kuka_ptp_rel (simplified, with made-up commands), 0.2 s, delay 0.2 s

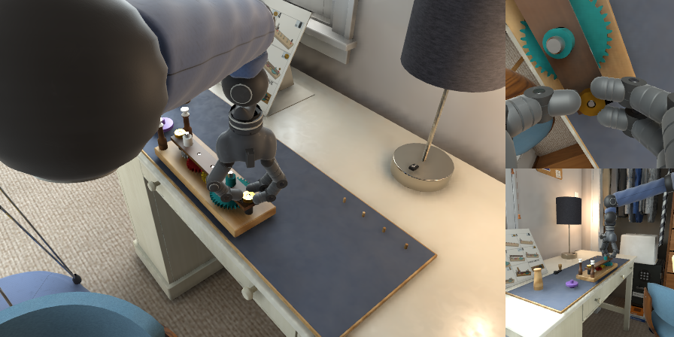R joints 101 57 -117 113 -72 -1 161, 666 -389 79, -1 -1 -100, 96 -30 0, 11, tips 0 -20 158, 15 10 160, -15 18 161. Torso joints 698. Base. Camera 402 -949 701, 33 67 -66, 89 -45 -1

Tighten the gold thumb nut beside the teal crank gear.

GRIP(18.4)
SET_thumb({thumb_x 0.0, thumb_y -3.3, thumb_z 0.4})
SET_index({index_x 0.0, index_y 3.6, index_z 0.1})
SET_middle({middle_x 0.0, middle_y 3.7, middle_z 0.0})
